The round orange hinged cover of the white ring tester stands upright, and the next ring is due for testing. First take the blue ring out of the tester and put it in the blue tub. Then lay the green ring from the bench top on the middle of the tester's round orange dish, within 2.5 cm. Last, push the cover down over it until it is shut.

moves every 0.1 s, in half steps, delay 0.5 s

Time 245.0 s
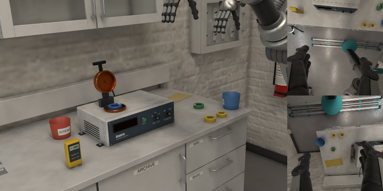C517 R605546643500600500421500438126t500425645i523574647m500574647r477574647e675522679 L538525557500600500578500562126t500576645i523426647m500426647r477426647e571490484

hold
B500502500
B500509500
B500518500
B500527500
B500535500
B500543500
B500550500
B500556500
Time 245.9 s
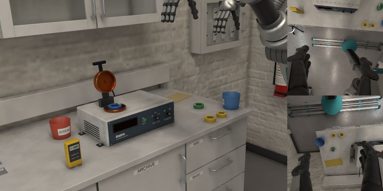C517 R602546641500600499421500438126t500425645i523574647m500574647r477574647e672522676 L535525555500600500578500562126t500576645i523426647m500426647r477426647e568490482

B500560500
B500564500
B500567500
B500569500
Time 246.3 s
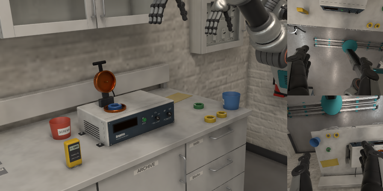C517 R588546630500600500421500438126t500425645i523574647m500574647r477574647e658522665 L521525544500600500578500563126t500576645i523426647m500426647r477426647e554490471

B500570500
B500570500
B500568500
B500564500
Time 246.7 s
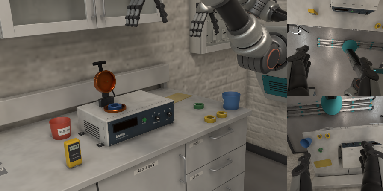C517 R567546612500600500421500438126t500425645i523574647m500574647r477574647e636522648 L499525526500600500578500563126t500576645i523426647m500426647r477426647e533490454

B500560500
B500556500
B500550500
B500543500
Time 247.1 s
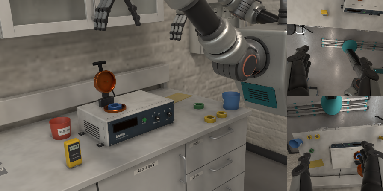C517 R542546593500600500421500438126t500425645i523574647m500574647r477574647e613522629 L475525507500600500578500563126t500576645i523426647m500426647r477426647e509490435

B500535500
B500527500
B500519500
B500510500
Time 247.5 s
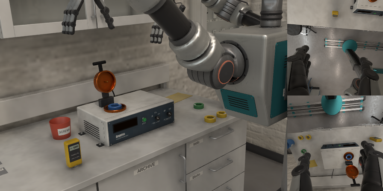C517 R523546578501600500421500438126t500425645i523574647m500574647r477574647e593522613 L455525491500600500578500562126t500576645i523426647m500426647r477426647e490490419

B500503504
B500499514
B500499528
B500500543
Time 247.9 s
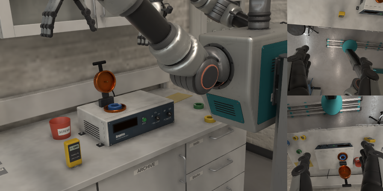C517 R513546569501600500421500438126t500425645i523574647m500574647r477574647e583522606 L445525483500600500578499563126t500576645i523426647m500426647r477426647e480490411

B500501555
B500501564
B500501570
B500500572
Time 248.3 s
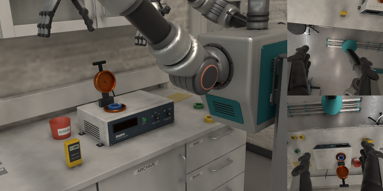C517 R509546566500600499425500434126t500425645i523574647m500574647r477574647e578522605 L447525476500600500574500567126t500576645i523426647m500426647r477426647e482490406

B500500571
B500500567
B500500559
B500500549
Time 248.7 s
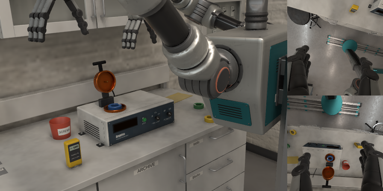C517 R492546546501600500440500420126t500425645i523574647m500574647r477574647e555522599 L449525445500600501560499580126t500576645i523426647m500426647r477426647e498490386

B500500536
B500500522
hold
hold
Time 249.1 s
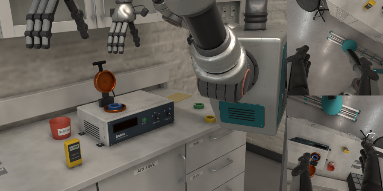C517 R482546525501600500456500410126t500425645i523574647m500574647r477574647e531522589 L459525418500600501543499590126t500576645i523426647m500426647r477426647e519490369

hold
hold
hold
hold
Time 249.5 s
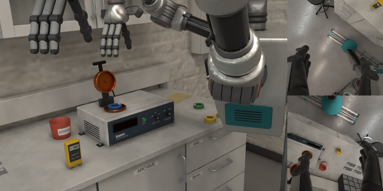C517 R480546519501600500461500408126t500425645i523574647m500574647r477574647e523522584 L463525411500600501538500593126t500576645i523426647m500426647r477426647e527490364

hold
hold
R497510514500502500500t500501500i500499500m500499500r500499500e510492512
R495522525500504500500t500506500i500494500m500494500r500494500e519486526
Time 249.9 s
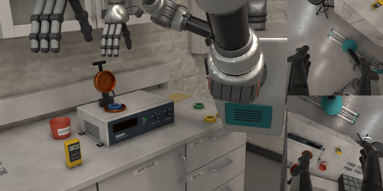C517 R480546519500600500461500408126t500425645i523574647m500574647r477574647e524522584 L462525411500600500538500592126t500576645i523426647m500426647r477426647e527490364

R492532539500508502500t500512500i500488500m500488500r500488500e525482536
R490540549502510502500t500511500i500489500m500489500r500489500e533478541
R488548559502510502500t500509499i500491499m500491499r500491499e532488543
R487550563500510502500t500502501i500499500m500499500r500499500e525510546
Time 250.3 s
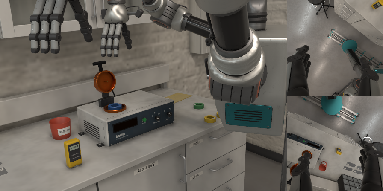C517 R479547520501600500461500408126t500425645i523573647m500573647r477573647e524521585 L462525411500600500538500592126t500576645i523426647m500426647r477426647e527490364

R485552564500512502500t500495500i500500499m500500499r500500499e519526547
R485554564502512502500t500500499i500499500m500499500r500499500
R487554567502512500500t500503499
R485552564502512500500
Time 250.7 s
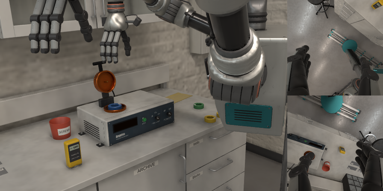C517 R477557532499600501454501411103t500438645i523559647m500559647r477559647e531518593 L462525411500600500538500592126t500576645i523426647m500426647r477426647e527490364

R485552562502510502500t500511501i500493501m500493501r500493501
R487554563502510502500t500502500i500499500m500499500r500499500
R487556565502512502500t500504500i500498500m500498500r500498500
R485554564502512502500t500498499i500503499m500503499r500503499
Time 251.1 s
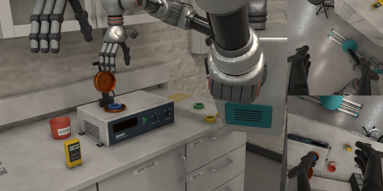C517 R474568546499600502446501416103t500438645i523559647m500559647r477559647e535524603 L462525411500600500538500592126t500576645i523426647m500426647r477426647e527490364

R485556564502512502500i500502500m500502500r500502500e519526526
R483554564502512502500i500502500m500502500r500502500
R485554564502510502500
R485554564502510502500t500499500
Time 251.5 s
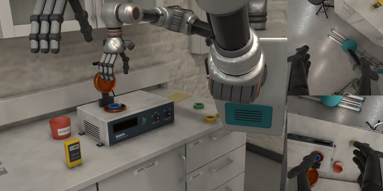C517 R471580560498600503439501421095t500443645i523556647m500556647r477556647e538532611 L462525411500600500538500592126t500576645i523426647m500426647r477426647e527490364

R485556564502512502500
R485554564502512502500
R487554563502512502500
R486552560502512502500
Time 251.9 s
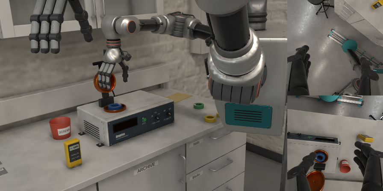C517 R468591572497600503433500426099t500441645i523558647m500558647r477558647e542539616 L462525411500600500538500592126t500576645i523426647m500426647r477426647e527490364

R487548556502510502500
R489544553502508502500
R491536543502508502500
R494526531502506502500
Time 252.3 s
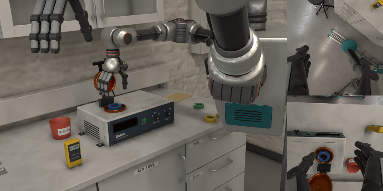C517 R465603586496600504427500432100t500440645i523558647m500558647r477558647e545546619 L462525411500600500538500592126t500576645i523426647m500426647r477426647e527490364

R497512516
R499504504
hold
hold
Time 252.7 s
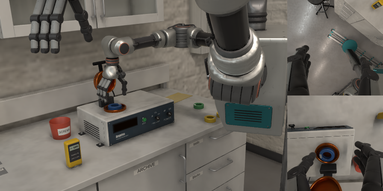C517 R462613599496600505422500438100t500440645i523558647m500558647r477558647e546551621 L462525411500600500538500592126t500576645i523426647m500426647r477426647e527490364

R500504508500500498500t500503500i500498500m500498500r500498500
R498508518t500506500i500495500m500495500r500495500
R498514530496500497500t500505500
R498520538496500497500i500499500m500499500r500499500
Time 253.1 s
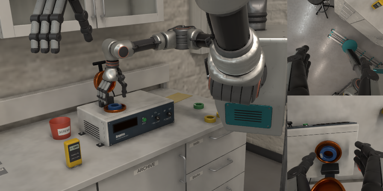C517 R462614600495600506422500438100t500440645i523558647m500558647r477558647e547552621 L462525411500600500538500592126t500576645i523426647m500426647r477426647e527490364

R500522543496502497500t500510501i500496501m500496501r500496501
R498522540496502497500t500501500i500499500m500499500r500499500
R498528530t500504501i500496500m500496500r500496500
R496534520t500497500i500500499m500500499r500500499
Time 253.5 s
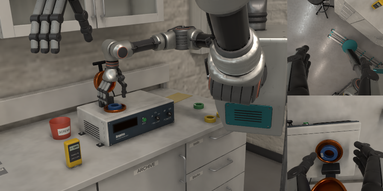C517 R462616603497600505422500438092t500444645i523554647m500554647r477554647e547553621 L462525411500600500538500592126t500576645i523426647m500426647r477426647e527490364

R496532511500500500500
R497524505i500502500m500502500r500502500
R500512502
hold
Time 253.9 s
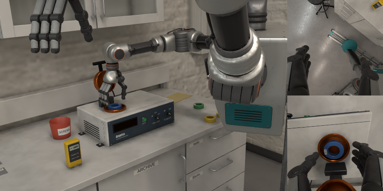C517 R461621612499600502421500439086t500448645i523552647m500552647r477552647e547556622 L462525411500600500538500592126t500576645i523426647m500426647r477426647e527490364

hold
hold
R500504500t500506500i500495500m500495500r500495500
R500506500
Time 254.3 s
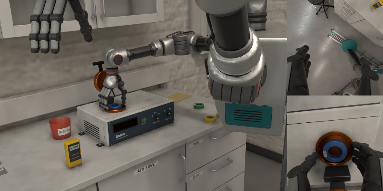C517 R461627613499600502421500439089t500446645i523553647m500553647r477553647e546559621 L462525411500600500538500592126t500576645i523426647m500426647r477426647e527490364

R502506500i500495500m500500499r500495500
Rt500498500i500495500m500501500r500495500
R502504502i500495500r500499500
Ri500494500
R502504502500500498500t500502500i500498500m500497500r500498500
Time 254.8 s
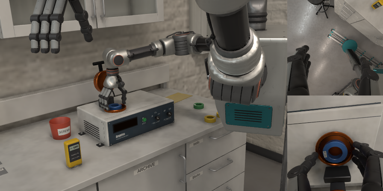C517 R461627613498600502421500439086t500449645i523551646m500553646r477549647e547559621 L462525411500600500538500592126t500576645i523426647m500426647r477426647e527490364

Rt500509500i500494501m500493501r500495500
Rt500516499i500491500m500490500r500491500
Rt500517499i500490500m500490500r500490500
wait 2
R502502502
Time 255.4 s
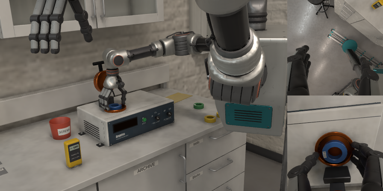C517 R461627613499600502421500439086t500448645i523550646m500553646r477549647e546559621 L462525411500600500538500592126t500576645i523426647m500426647r477426647e527490364

R502500502
hold
hold
hold
R502498502
hold
R502496502
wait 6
Rt500520499i500488500m500488501r500489500
hold
hold
Rm500488500
hold
hold
hold
hold
R502496502
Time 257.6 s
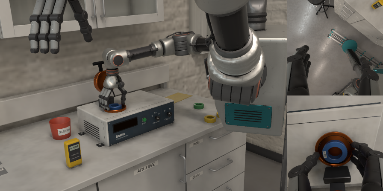C517 R461627613499600502421500439085t500449645i523550646m500553647r477550647e546559621 L462525411500600500538500592126t500576645i523426647m500426647r477426647e527490364

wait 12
Rt500518499i500489500m500489500r500490500
Rt500509499i500495500m500493500r500495500
Rt500499500i500501500m500498500r500501500
Rt500496499i500503500m500501500r500503500
Rt500495500m500499500r500504500
R502498500t500496500m500500501r500503500
Rm500499500r500501500
Rm500500499
Rm500500499
Rm500501500
hold
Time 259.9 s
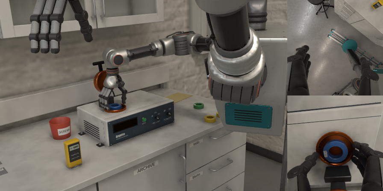C517 R461626613499600502421501439089t500446645i523553646m500552647r477553647e547559621 L462525411500600500538500592126t500576645i523426647m500426647r477426647e527490364

hold
Rt500509499i500488500m500493500r500488500
Rt500509499
Rt500507500i500489500r500489500
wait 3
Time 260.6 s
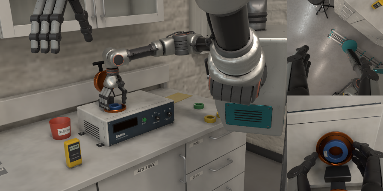C517 R461626613499600502421501439083t500449645i523547646m500550646r477547647e547559621 L462525411500600500538500592126t500576645i523426647m500426647r477426647e527490364

hold
hold
hold
Rt500502500i500498500m500496500r500496500
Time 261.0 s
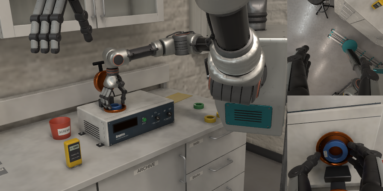C517 R461626613499600502421501439075t500454645i523540646m500547646r477540647e547559621 L462525411500600500538500592126t500576645i523426647m500426647r477426647e527490364

hold
hold
hold
hold
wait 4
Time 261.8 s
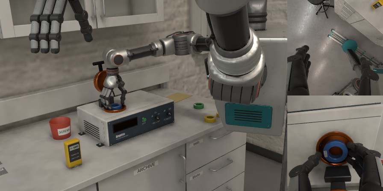C517 R461626613499600502421501439070t500455645i523538647m500543646r477536647e547559621 L462525411500600500538500592126t500576645i523426647m500426647r477426647e527490364

R500504500500500502500
R500506500
hold
R500506502498500500500i500500501
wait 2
Rt500501500
Ri500500501
hold
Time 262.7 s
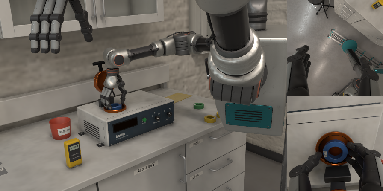C517 R461626613498600501421499439070t500455645i523538646m500543646r477536647e547559622 L463525411500600500538500592126t500576645i523426647m500426647r477426647e527490364

hold
R500504500t500505500i500495500m500495500r500495500
R500502500
Rt500505500i500495500m500495500r500495500
Rt500499500i500494500m500500501r500499500
R502500500t500504499i500498499m500498500r500498499
Rt500512499i500495499m500494500r500494499
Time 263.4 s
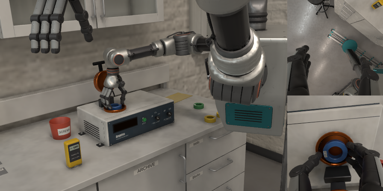C517 R461626613498600500421498439068t500456645i523537647m500542646r477535647e547559622 L463525411500600500538500592126t500576645i523426647m500426647r477426647e527490364

Rt500520497i500492498m500489499r500491498
Rt500521496i500490498m500489498r500490498
Rt500521496i500489498m500487498r500489498
Ri500488498
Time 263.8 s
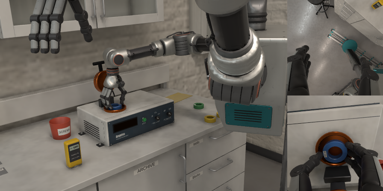C517 R461626613498600501421499439064t500458645i523533647m500541647r477532647e547559622 L462525411500600500538500592126t500576645i523426647m500426647r477426647e527490364

hold
Ri500489498
Rt500518497i500491499m500489499r500492499
Rt500513498i500494499m500492499r500496499
Ri500495499r500495499
Rt500507499m500496500
Rt500508499i500494499r500494499
